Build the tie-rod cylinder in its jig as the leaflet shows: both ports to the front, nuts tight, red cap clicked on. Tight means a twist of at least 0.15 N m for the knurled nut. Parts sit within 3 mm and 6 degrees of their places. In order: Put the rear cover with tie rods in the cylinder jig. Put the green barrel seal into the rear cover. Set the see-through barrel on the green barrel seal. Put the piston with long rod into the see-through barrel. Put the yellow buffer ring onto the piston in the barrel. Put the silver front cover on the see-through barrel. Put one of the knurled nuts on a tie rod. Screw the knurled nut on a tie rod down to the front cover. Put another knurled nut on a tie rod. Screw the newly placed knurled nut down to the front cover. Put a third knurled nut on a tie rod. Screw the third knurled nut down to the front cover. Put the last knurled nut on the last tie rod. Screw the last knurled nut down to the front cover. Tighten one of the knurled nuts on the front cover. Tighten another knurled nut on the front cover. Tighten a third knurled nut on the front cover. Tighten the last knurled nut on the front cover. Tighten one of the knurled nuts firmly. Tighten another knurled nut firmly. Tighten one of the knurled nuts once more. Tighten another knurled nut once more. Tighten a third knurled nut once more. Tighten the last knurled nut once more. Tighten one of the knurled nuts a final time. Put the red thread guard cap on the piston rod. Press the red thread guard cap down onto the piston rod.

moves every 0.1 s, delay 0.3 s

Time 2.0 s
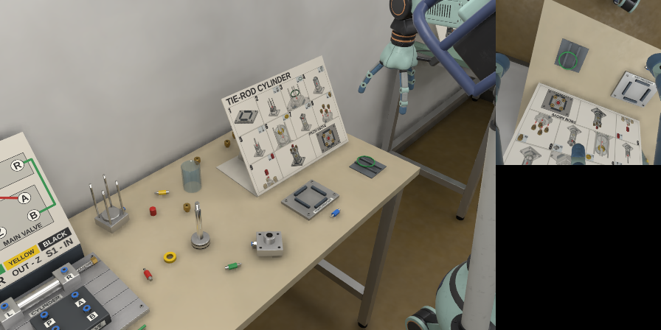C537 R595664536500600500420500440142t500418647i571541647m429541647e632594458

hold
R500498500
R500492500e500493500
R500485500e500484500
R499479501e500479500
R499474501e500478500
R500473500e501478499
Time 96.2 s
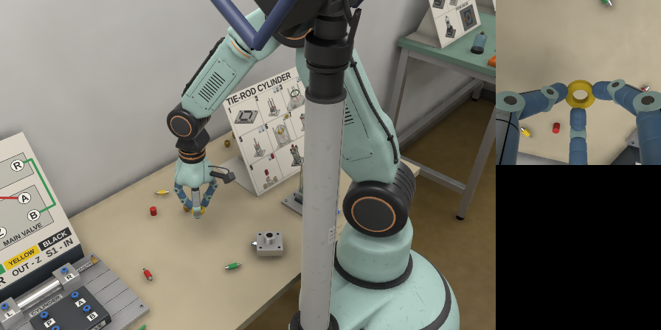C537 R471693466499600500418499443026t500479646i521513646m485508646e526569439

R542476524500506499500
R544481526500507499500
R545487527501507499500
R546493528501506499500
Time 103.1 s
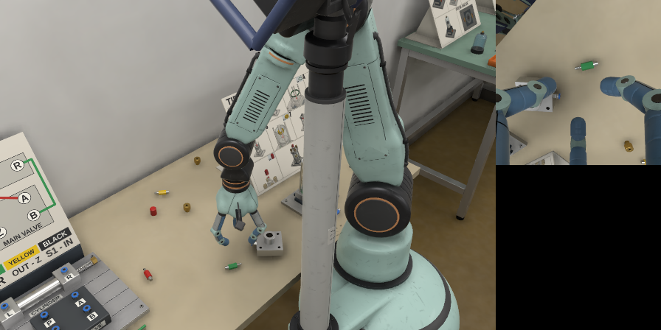C537 R488707441501600501411500546052t500466646i529517647m471517647e525568432

R500501499
hold
hold
R500501500500501500500 B500498500
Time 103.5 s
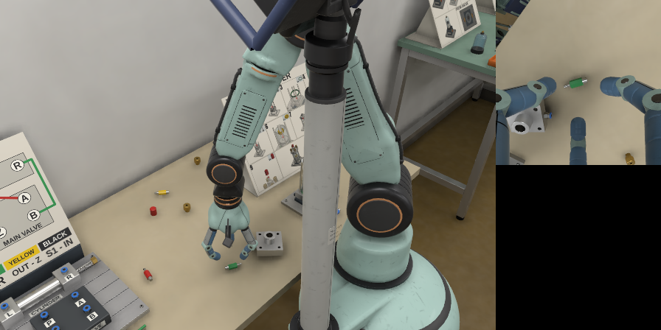C537 R486710438500600500413500549052t500466646i529517647m471517647e522569432

B501493500
B502486500
R501499501 B503480500
B503474500
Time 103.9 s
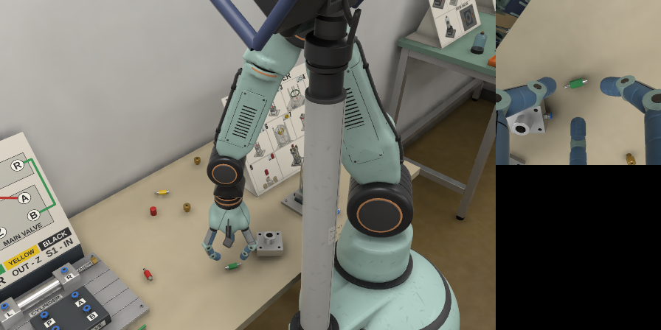C537 R487711439500600500413500550052t500466646i529517647m471517647e523569433

B503470500
B504467500
B504467500
B504467500
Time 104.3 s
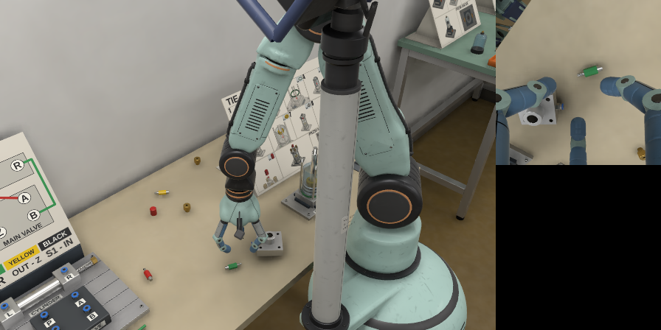C537 R494710445500600500413500550052t500466646i529517647m471517647e531569440

B504470500
B504473500
B503479500
B502486500
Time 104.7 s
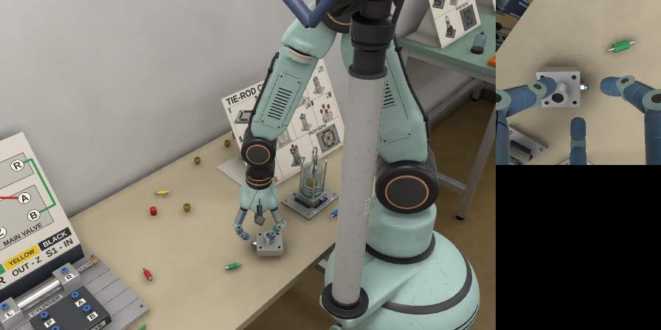C537 R505710456500600500413500550052t500466646i529517647m471517647e541569450

B501492500
hold
hold
hold
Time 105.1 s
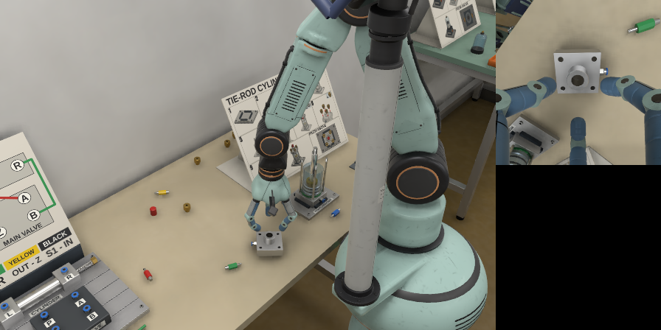C537 R510710461500600500413500550052t500466646i529517647m471517647e546569455

hold
hold
R500504500
R500509500
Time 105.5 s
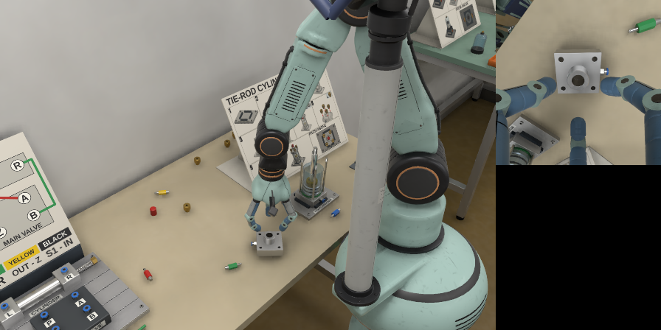C537 R510710460500600500413500550052t500466646i529517647m471517647e546569455

R500510500
R500508500
R500504500
hold
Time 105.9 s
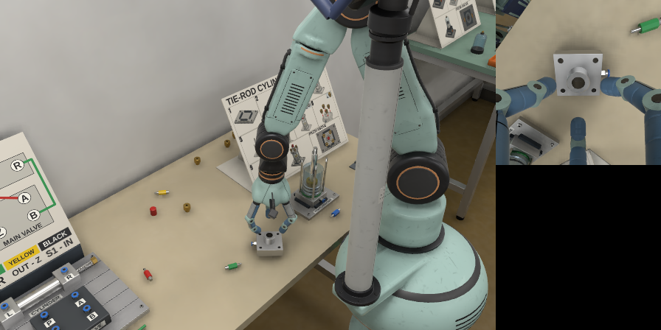C537 R510713460500600500413500550052t500466646i529517647m471517647e543570456

hold
R500505500
R500511500500499500500
R500514500
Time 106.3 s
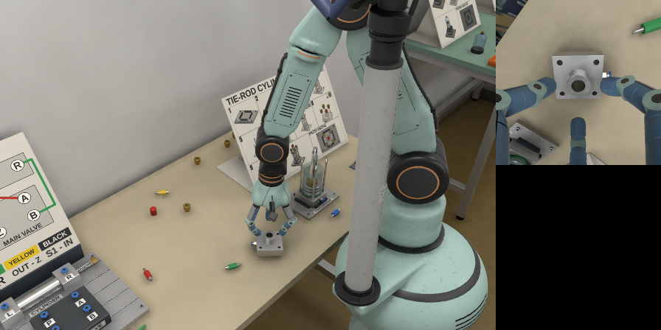C537 R510714460500600500413500550052t500466646i529517647m471517647e542571456

R500513500
R500511500
R500508500
R500505500
